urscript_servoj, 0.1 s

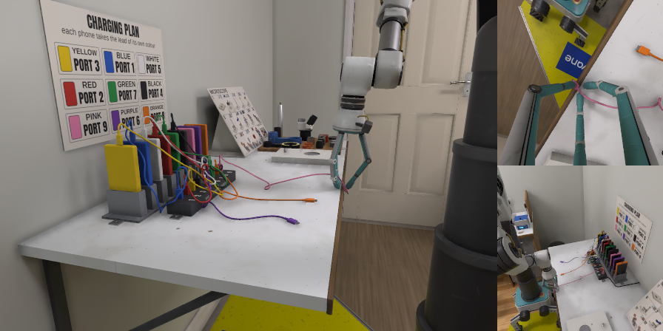R joints 48 75 -121 128 16 -51 88, 235 -318 13, 8 -1 -100, 100 0 8, 19, tips 0 -18 201, 12 8 200, -13 8 200. Torso joints 514. Base. Camera 214 562 286, 30 -92 -25, -95 -30 -2
servoj([0.8299, 1.3058, -2.1190, 2.2282, 0.2785, -0.8817, 1.5329])
rq_move(227)
set_thumb([0.000, -0.018, 0.201])
set_index([0.012, 0.008, 0.200])
set_middle([-0.013, 0.008, 0.200])
set_torso([0.514])
set_base([0.000, 0.000, 0.0000])

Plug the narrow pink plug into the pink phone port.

servoj([0.7466, 1.3223, -2.1117, 2.2104, 0.0506, -0.8543, 1.6685])
rq_move(231)
set_thumb([0.000, -0.014, 0.200])
set_base([0.000, 0.000, -0.0001])
